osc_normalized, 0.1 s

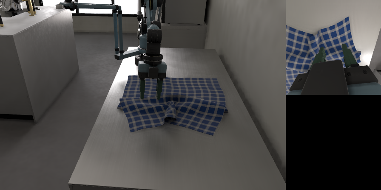R 432 -367 102, 8 -13 -99, -57 -82 7, 50. Camera 1010 -885 540, -67 56 -49, 64 77 0

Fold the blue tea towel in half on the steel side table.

[0.006, -0.054, -0.020, -0.008, -0.019, -0.108, -0.06]
